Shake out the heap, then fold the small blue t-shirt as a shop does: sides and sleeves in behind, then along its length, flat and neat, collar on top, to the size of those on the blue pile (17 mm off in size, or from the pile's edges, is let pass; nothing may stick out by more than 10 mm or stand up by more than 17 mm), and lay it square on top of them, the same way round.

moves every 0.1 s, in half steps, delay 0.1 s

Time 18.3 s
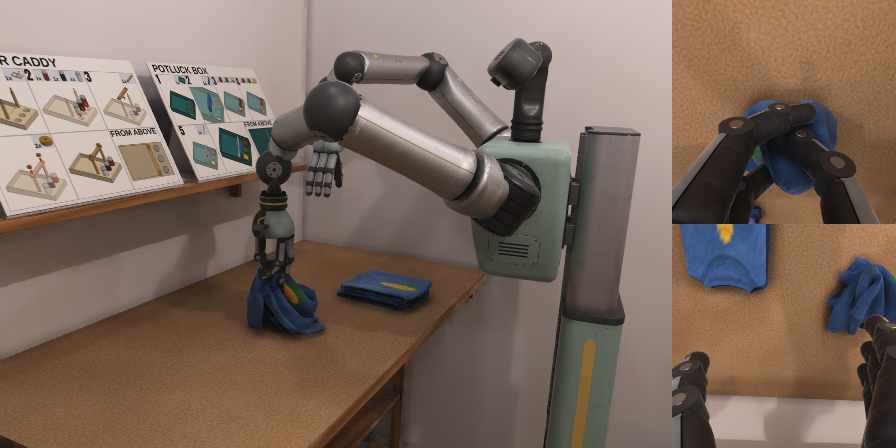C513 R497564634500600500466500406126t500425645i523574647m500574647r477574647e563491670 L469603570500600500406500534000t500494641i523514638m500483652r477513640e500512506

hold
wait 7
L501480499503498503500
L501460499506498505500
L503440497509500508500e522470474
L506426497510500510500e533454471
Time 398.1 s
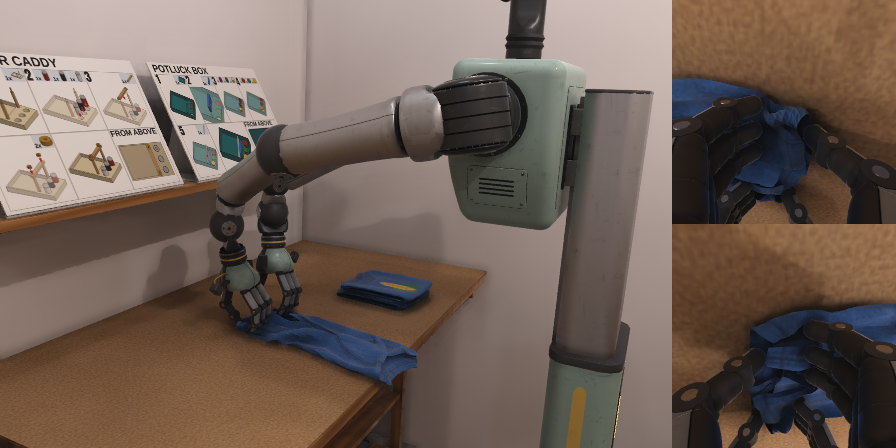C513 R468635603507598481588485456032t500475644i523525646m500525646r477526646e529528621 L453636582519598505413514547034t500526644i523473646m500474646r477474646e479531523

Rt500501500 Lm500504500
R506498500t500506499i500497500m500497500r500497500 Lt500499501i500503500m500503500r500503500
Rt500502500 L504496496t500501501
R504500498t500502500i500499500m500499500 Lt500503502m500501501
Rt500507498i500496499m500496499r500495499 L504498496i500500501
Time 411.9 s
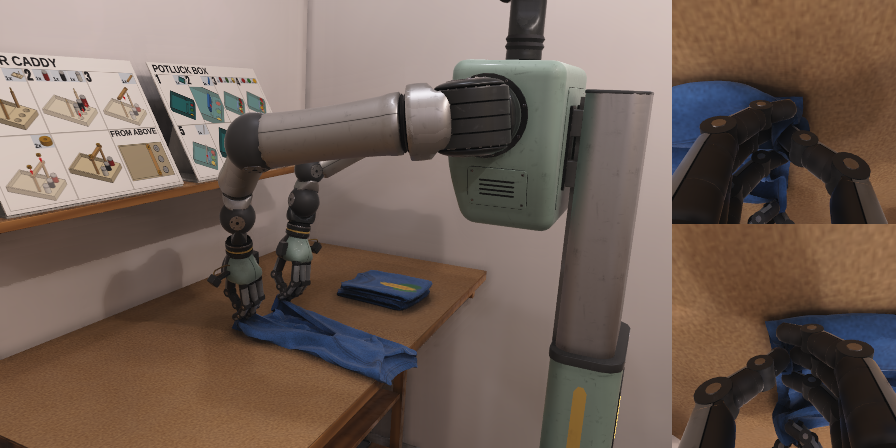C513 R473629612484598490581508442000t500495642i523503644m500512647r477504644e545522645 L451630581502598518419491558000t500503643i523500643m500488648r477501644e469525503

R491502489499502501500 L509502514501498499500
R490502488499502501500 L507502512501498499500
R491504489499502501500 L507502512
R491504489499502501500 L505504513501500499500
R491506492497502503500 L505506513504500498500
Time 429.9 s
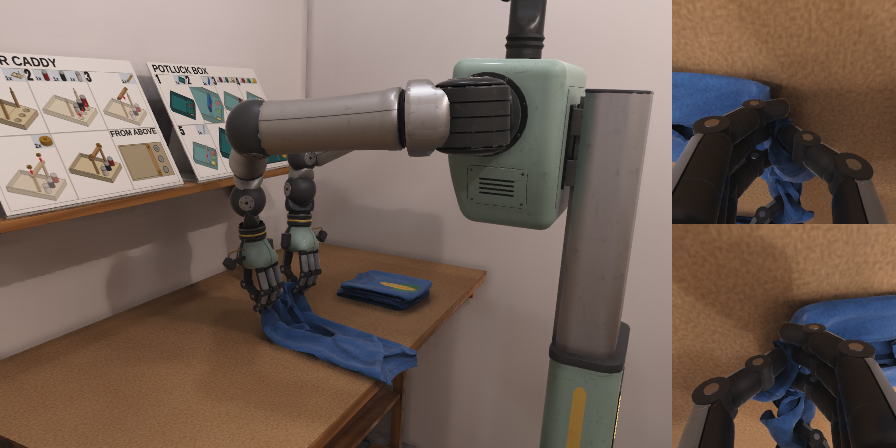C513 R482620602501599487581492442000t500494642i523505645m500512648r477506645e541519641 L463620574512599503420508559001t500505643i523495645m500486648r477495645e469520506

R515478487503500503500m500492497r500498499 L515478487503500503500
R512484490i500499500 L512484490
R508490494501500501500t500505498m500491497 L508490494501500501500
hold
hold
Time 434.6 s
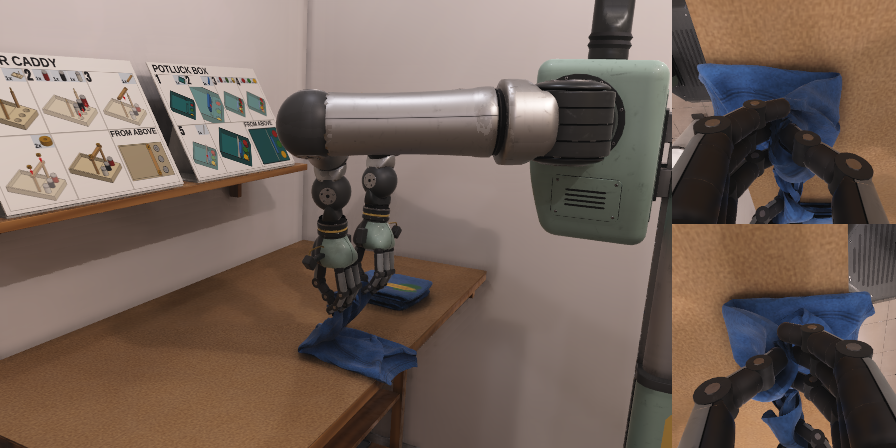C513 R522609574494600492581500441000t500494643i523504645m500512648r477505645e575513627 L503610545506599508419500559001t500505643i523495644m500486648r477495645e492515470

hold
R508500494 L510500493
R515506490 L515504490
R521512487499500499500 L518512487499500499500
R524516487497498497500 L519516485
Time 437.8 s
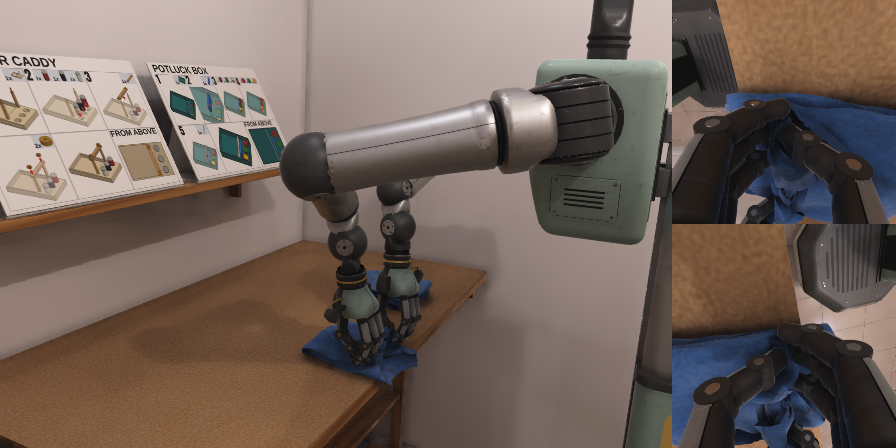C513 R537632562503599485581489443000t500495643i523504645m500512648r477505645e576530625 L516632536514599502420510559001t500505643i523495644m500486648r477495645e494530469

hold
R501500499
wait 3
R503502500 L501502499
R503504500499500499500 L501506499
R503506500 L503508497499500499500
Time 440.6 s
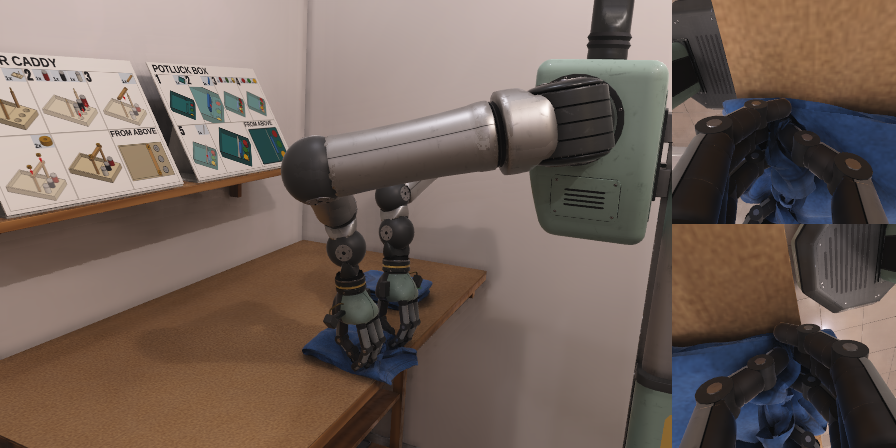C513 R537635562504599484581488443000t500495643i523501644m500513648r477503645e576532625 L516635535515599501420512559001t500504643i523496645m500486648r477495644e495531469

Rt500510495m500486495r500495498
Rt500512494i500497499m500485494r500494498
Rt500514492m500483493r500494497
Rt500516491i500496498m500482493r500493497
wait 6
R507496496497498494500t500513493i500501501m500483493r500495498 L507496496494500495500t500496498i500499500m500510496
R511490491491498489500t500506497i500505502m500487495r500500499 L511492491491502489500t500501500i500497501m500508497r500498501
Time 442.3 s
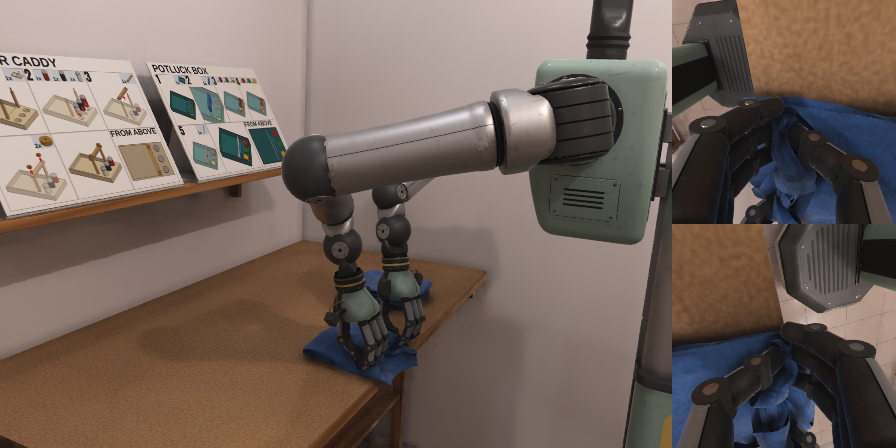C513 R540634561511597479581479445002t500492644i523507646m500512648r477508646e576531625 L519634534522597496422520559005t500511644i523491646m500488647r477490646e495531471

R510496493t500495501i500502500m500501500r500502500 L511496491499500499500t500505500i500499500m500499500r500499500
R511496494t500496500i500504500m500505501r500504500 L510496493t500507500i500496500m500496500r500496500
R511496494t500499500 L508498494t500504500
R510498493t500497499i500506500m500506500r500506500 L510498493t500507500i500494500m500494500r500494500
R508498494499500499500t500500499i500502500m500502500r500502500 L511498494t500504500i500497500m500497500r500497500
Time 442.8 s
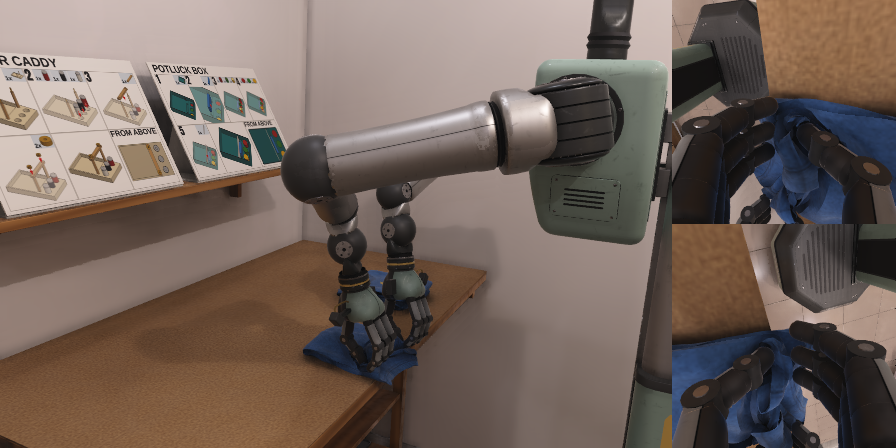C513 R543633559511597479581479445014t500482645i523514647m500514647r477514646e576532625 L521633531523597495422522558018t500521645i523485647m500485646r477485647e495531469

R508498494t500497500i500504500m500504500r500504500 L508498494t500506500i500495500m500495500r500495500
R510498495t500498500i500502500m500502500r500502500 L508498494499500499500t500503500m500497500
R508498497t500495500i500505500m500505500r500505500 L508498494t500506499i500494500m500494500r500494500
R507498498t500492500i500507500m500507500r500507500 L507498496t500508499i500492500m500492500r500492500
Rt500490500i500510500m500510500r500510500 L506498497t500512499i500490500m500490500r500490500
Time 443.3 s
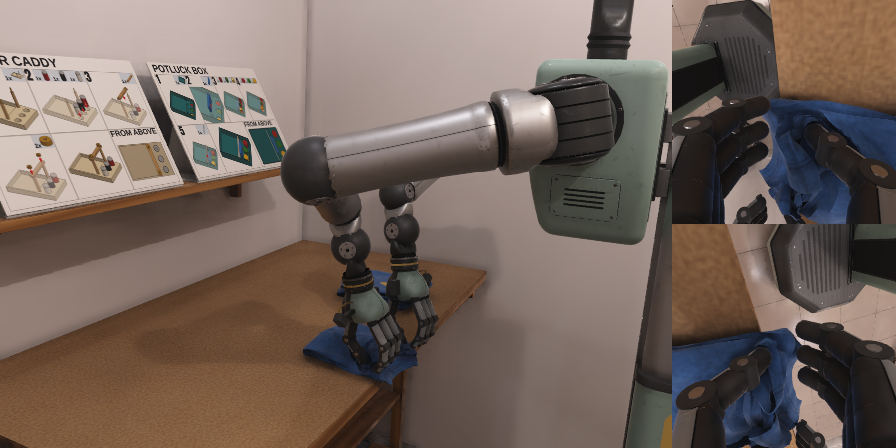C513 R545633557512597478581478445022t500479645i523519647m500519647r477519646e577532626 L523633530524597495422522558031t500528645i523479647m500479646r477479647e495531469

R503500497t500488500i500511500m500511500r500511500 Lt500514499i500489500m500489500r500489500
Rt500488500i500512500m500512500r500512500 Lt500516499i500488500m500488500r500488500
Rt500487500i500512500m500512500r500512500 Lt500517499i500488500m500488500r500488500
Rt500487500i500512500m500512500r500512500 Lt500515499i500491500m500491500r500491500
Rt500489500i500508500
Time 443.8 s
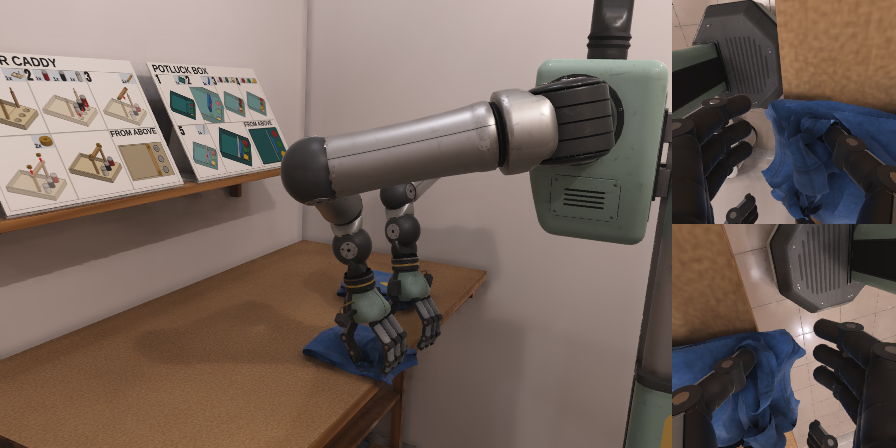C513 R545633557512597478581478445052t500465645i523535647m500535647r477535647e577532626 L524632529524597495422522558065t500546644i523463647m500463647r477463647e495531468

R501498501t500491500
Rt500493500 Lt500502500
Lt500499501
Lt500497501
Lt500495501
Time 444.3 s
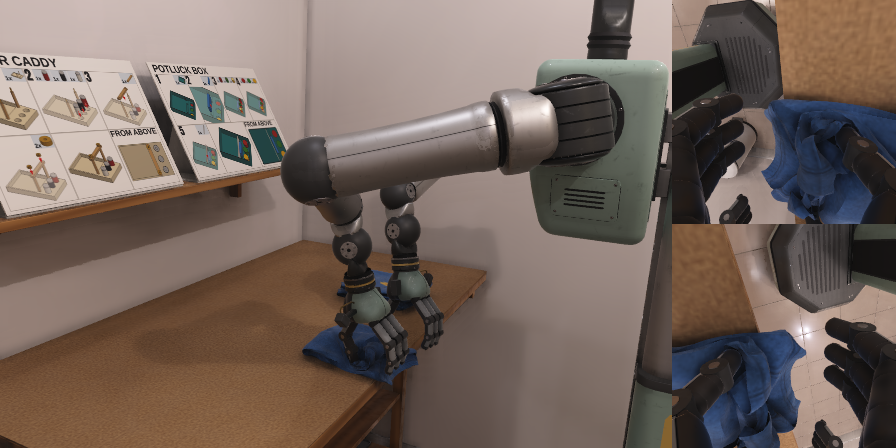C513 R545633557512597478581478445072t500453645i523542647m500543647r477543646e577532626 L524632529524597495422522558077t500553644i523458647m500458647r477458647e495531468

Rt500499500 Lt500494501
Lt500494501
Rt500501500 Lt500494501
Lt500495501
Lt500495500
Rt500501500
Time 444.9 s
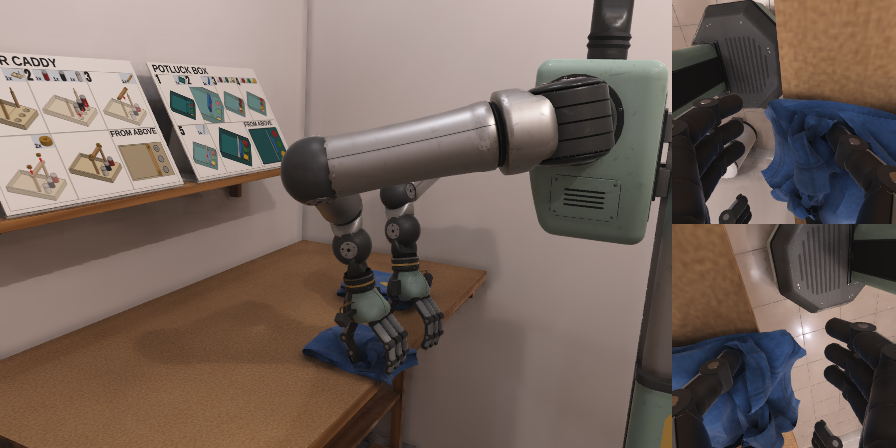C513 R545633557512597478581478445072t500453645i523542647m500543647r477543646e577532626 L524632530524597495422522558070t500546645i523458647m500458647r477458647e495531468

Rt500502500
hold
Rt500501500i500501500m500501500r500501500
R501502499t500500499i500502500m500502500r500502500 L497500500t500501500i500498500m500498500r500498500
R504508498501500501500 L492504503503500503500t500502500
R504508498t500499500r500501500 L493504504
R504504498501500501500 L499502501t500503500
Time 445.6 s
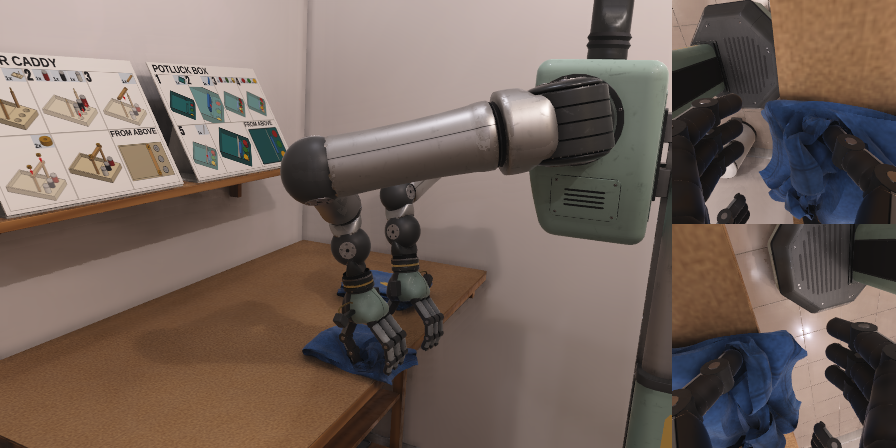C513 R545633557512597479581478445072t500455644i523544647m500544647r477544647e577533626 L523633530523597495422521559069t500543645i523457647m500457647r477457647e495531468

L500502500t500504500
hold
Lt500504500
Lt500505501
R503502500 L503500500
R504502501 L506500500500498500500t500505500
R506502503499498499500 L508502500500496500500t500505500
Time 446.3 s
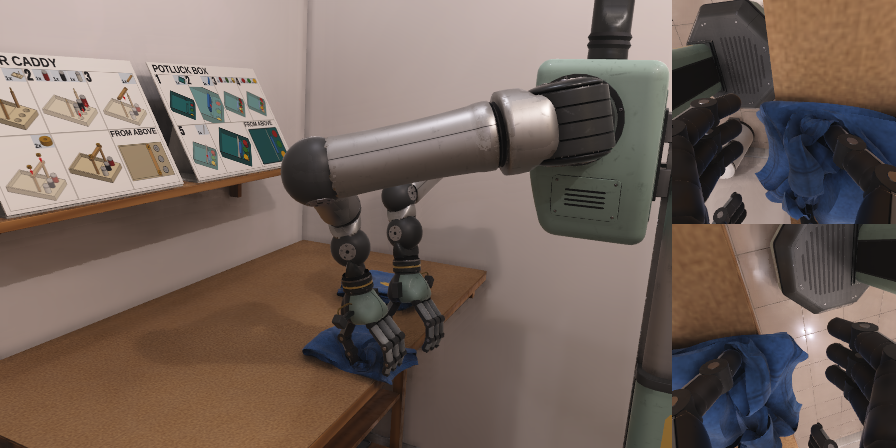C513 R545634557511597479581480445073t500454645i523544647m500544647r477544646e577533625 L522633530523597496422521559070t500544645i523456647m500456647r477456647e495532468

R507502504499494499500t500500501 L511500500500496500500t500505500
R507502504501494499500 L511500500499496499500
R510502504501496499500 L511500500499494499500
R510502504499496499500 L514500500500494500500
R509502505499494499500 L516500498500496500500t500501500
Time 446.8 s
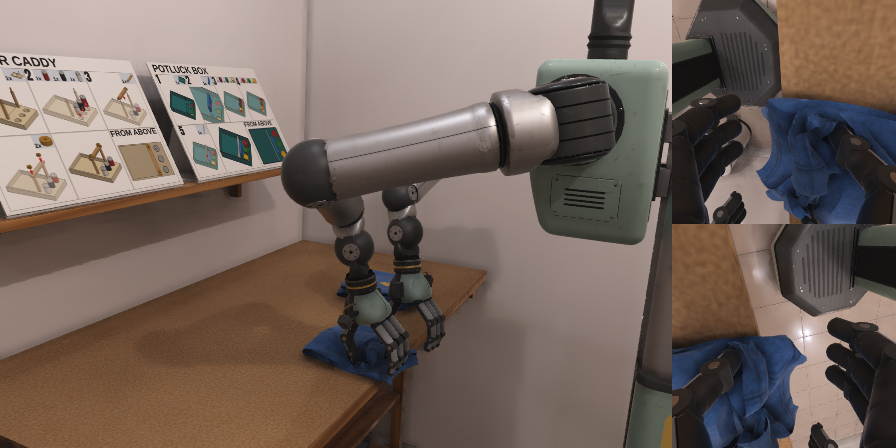C513 R546634558511597480583480448073t500453645i523544647m500544647r477544646e577533626 L524633530522597497419520555075t500549645i523456647m500456647r477456647e495532468

R510502507500494497500 L514500500499496499500
R511502505501494499500 L514500500499494499500t500498500
R510502504t500501500 L514498500499494499500t500497500
R509500503500496497500 L513498498500496500500t500496500
R507500504500494497500 L513500498500496500500t500496500
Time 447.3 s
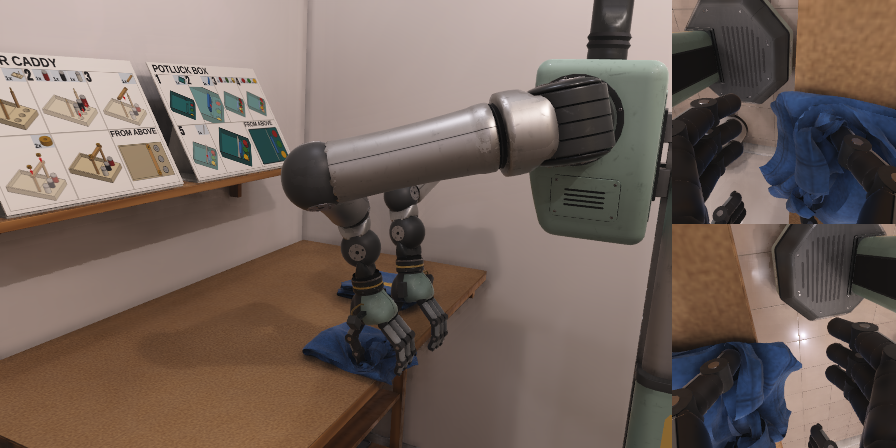C513 R548634559512597481586480453073t500453645i523544647m500544647r477544646e578532627 L527633530522597498416521551076t500550645i523456647m500456647r477456647e495533467

R507502504 L511500500501494499500t500496500
R507502501500496500500 L508498500t500496500
R507500501 L507498498500498500500
L507500498
hold
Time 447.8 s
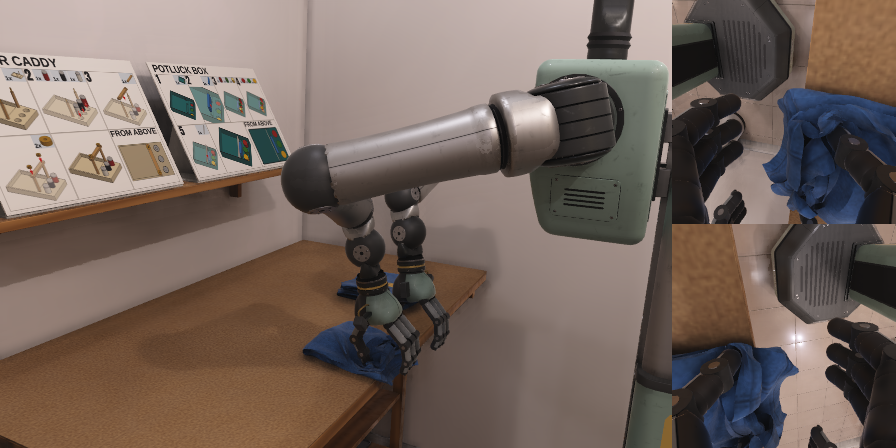C513 R549634560513597481588480456073t500453645i523544647m500544647r477544646e578532627 L530633530523597499415520548072t500546645i523456647m500456647r477456647e495534466

Rt500501499
hold
hold
Rt500501500
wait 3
R501500499
R501502499 L503502500t500499500
Rt500500501
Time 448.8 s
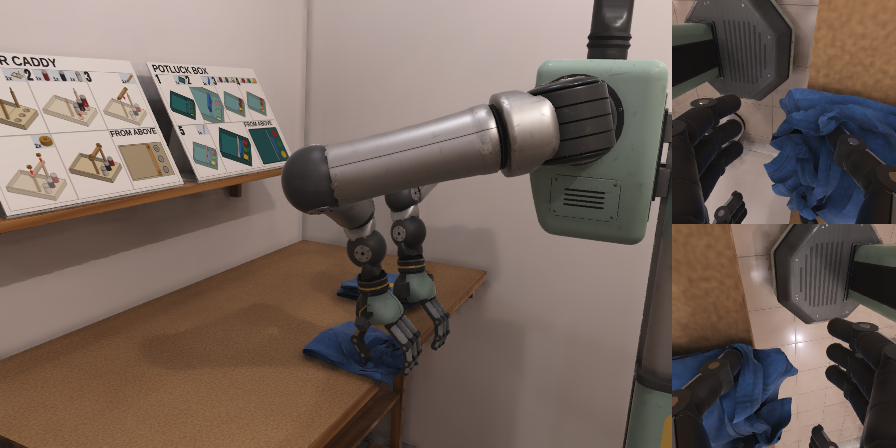C513 R549634560513597481588480456072t500454644i523544647m500544647r477544646e578532627 L530633530523597499415520548072t500546645i523456647m500456647r477456647e495534466

L501500499
hold
Lt500500499
L503502500
hold
hold
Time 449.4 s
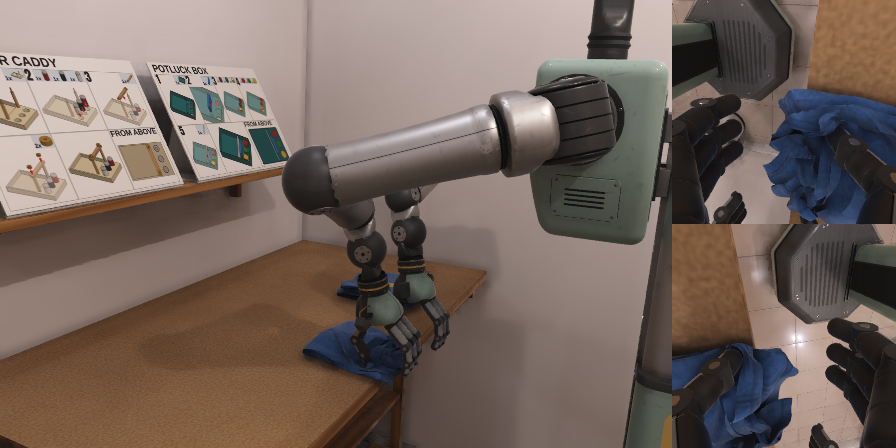C513 R549634560513597481588480456072t500454645i523544647m500544647r477544646e578532627 L530634530522597499415520548072t500546644i523456647m500456647r477456647e495534467

Lt500500501
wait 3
L501502499
hold
hold
Rt500499500 L503500500499500499500
L504500498
L506502497
R504500498t500499499 L507502496
L508500494
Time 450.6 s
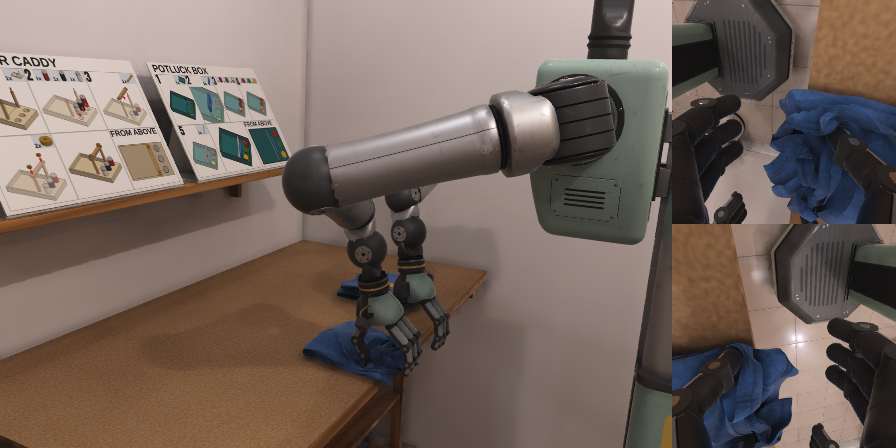C513 R549634560513597481588480456073t500454645i523544647m500544647r477544646e578532627 L530634530522597499414520548072t500546645i523456647m500456647r477456647e495535467

R503502497 L510500493
R503500497 L511500494
R504500496t500501500 L511500494
L510500493
Rt500501501 L510500493
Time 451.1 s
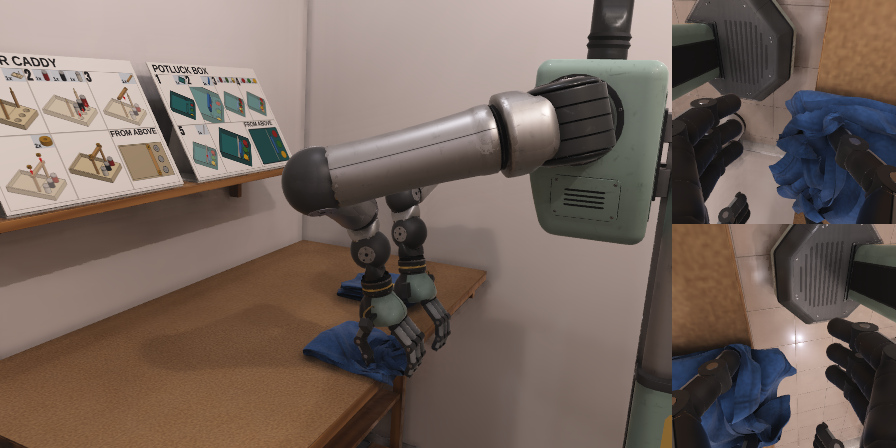C513 R550634560513597481588480456074t500453644i523544647m500544647r477544646e578532627 L532633529522597499414520548073t500547645i523456647m500456647r477456647e495535466

R503500497 L510500493t500498501
R504500496499498499500t500502501 L510500493
L508500494t500497500
L507500496
Rt500503500 L507500496t500496500
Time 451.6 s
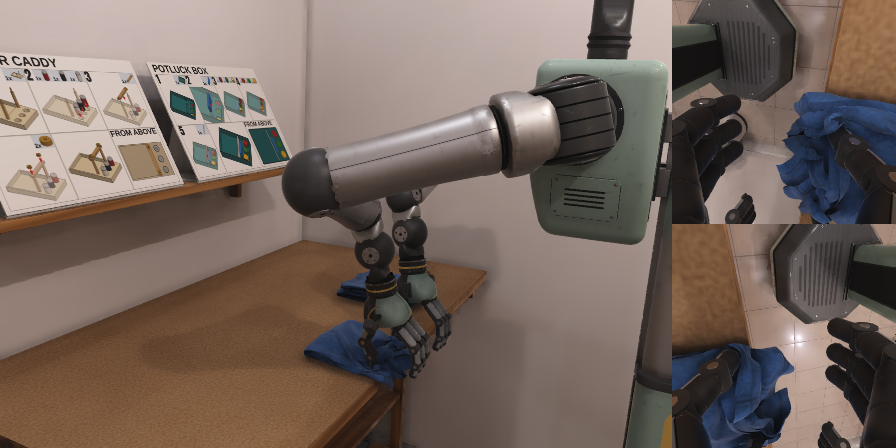C513 R550634559513597481588480457074t500453645i523544647m500544647r477544646e578532627 L534633528523597499415520548074t500548645i523456647m500456647r477456647e495535465

R504500498 Lt500497500
hold
L501500499
hold
R503500497t500503501
R500498497 L501498499
R498494496 L500494500
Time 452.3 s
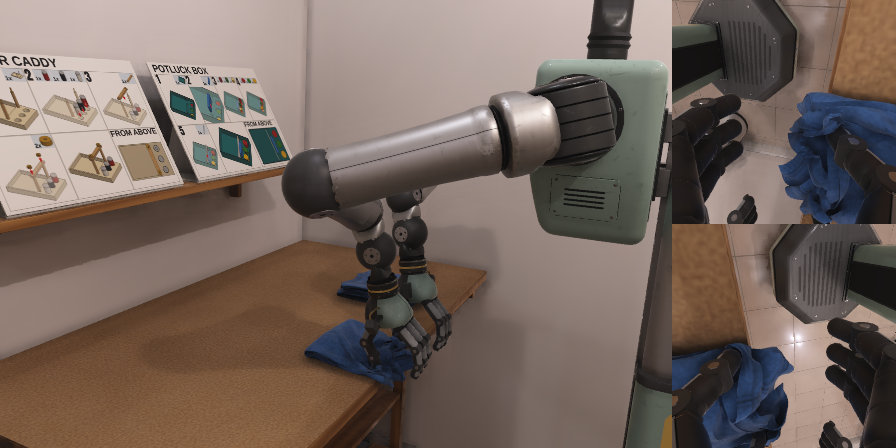C513 R550634559513597481588479457073t500454645i523544647m500544647r477544646e578532627 L534633527523597499415520548072t500546645i523456647m500456647r477456647e495535465

R498494496t500502500 L500492500
R501494493 L501494499t500498499
R504496490 L504496496
R508496488t500499500 L508498491
R512498487 L511500488
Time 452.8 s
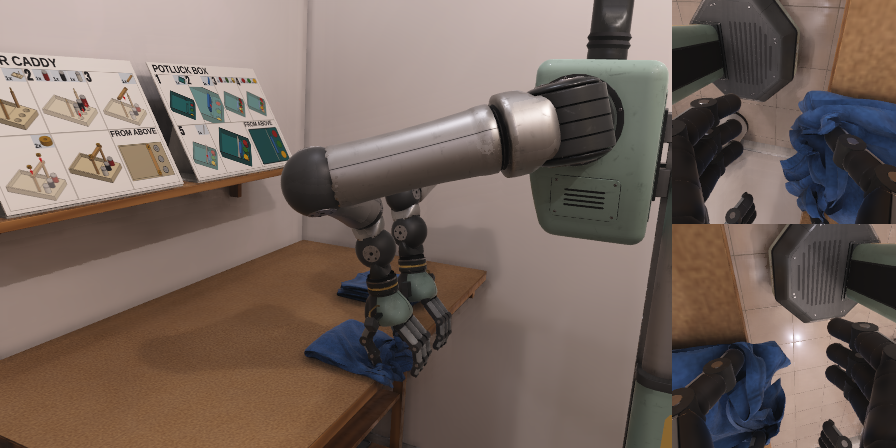C513 R550633558514597481588479457070t500456645i523544647m500544647r477544646e577532626 L534632527523597499415521548070t500544645i523456647m500456647r477456647e495535465

R517498485 L511500485
R518500487t500498499 L512498487t500501500
R515500490 L514498488
R514500491 L512500490
R515500490 L514500491t500502501
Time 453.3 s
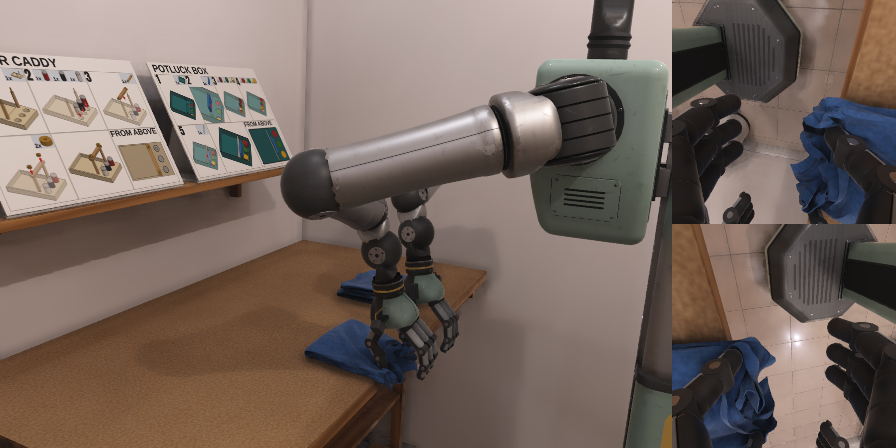C513 R553633554514597481588479457072t500454645i523544647m500544647r477544646e577533626 L537632524523597499415521548071t500545644i523456647m500456647r477456647e495535462

R515500490 L514500491
R514498491 L512500490
R515498492 L512498490
R517498491 L514498491
R517500491 L514500494
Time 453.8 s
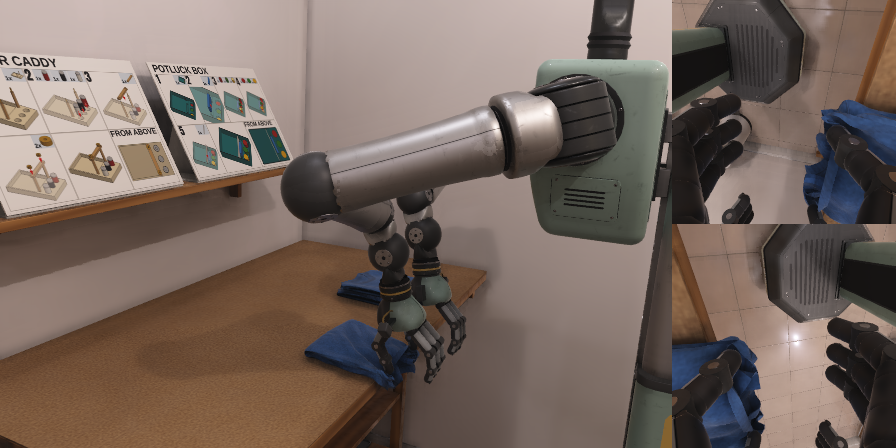C513 R557633552514597481588479457073t500454645i523544647m500544647r477544646e577534625 L540632522523597499415521548073t500547645i523456647m500456647r477456647e495536461

R514500491 L514500494
R511500494 L512498493
R510498495 L510498495
R508498497 L506500497
L504500498
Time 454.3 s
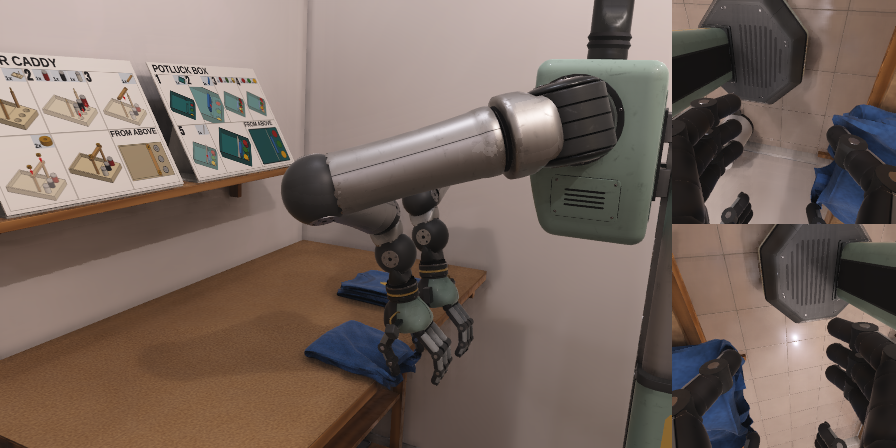C513 R560633550514597481588479457073t500454645i523544647m500544647r477544646e578535625 L543632520523597499415521548073t500547645i523456647m500456647r477456647e496537460

hold
hold
hold
R499478499502502504500 L501478501502498504500
R496458502504502507500 L497458503504498507500
R490456505507504510500 L492456506506500511500
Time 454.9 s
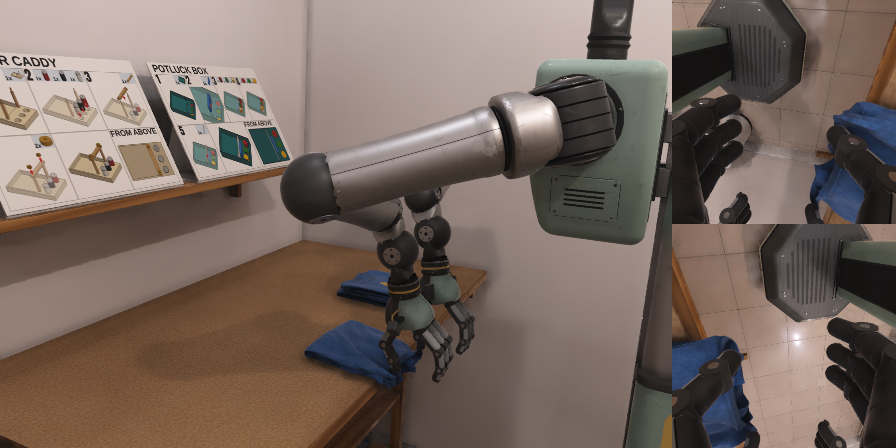C513 R560630550512598481588481456073t500454645i523544647m500544647r477544646e578534626 L543629520521598500414519547073t500547645i523456647m500456647r477456647e495536460

R483466509509506511500 L482466510507502512500e490458510
R468474517509506511500 L468476522506504511500e489450520
R456482527507506510500 L451482531505504513500e494464519
R444488533507508510500 L440488540505504513500e496476516
R438492537507508510500 L432490546505504510500
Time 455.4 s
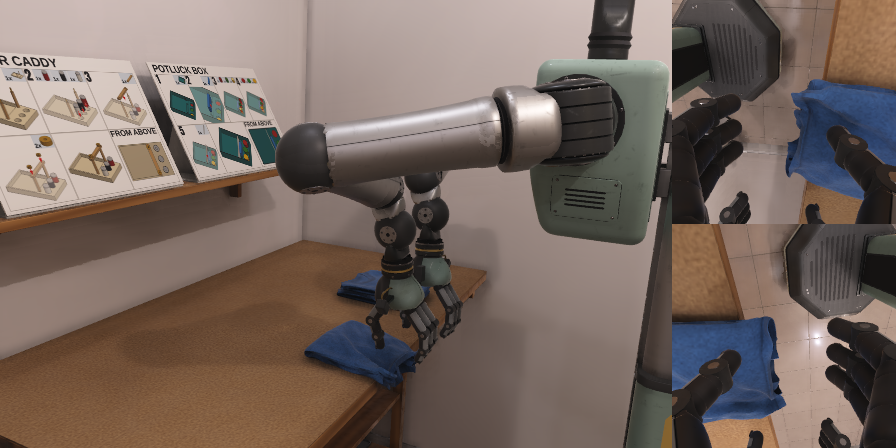C513 R551623555502599488586493450073t500454645i523544647m500544647r477544646e576528627 L534622526510599505414506550073t500547645i523456647m500456647r477456647e493526463

R432492540507506510500 L429492549505506510500
R429492540509506511500e490478496 L429494549505506513500
R433496536509506511500 L436496545505504513500
R437500535509506511500 L440498540505502513500
R443506532509502508500 L445504539505500513500
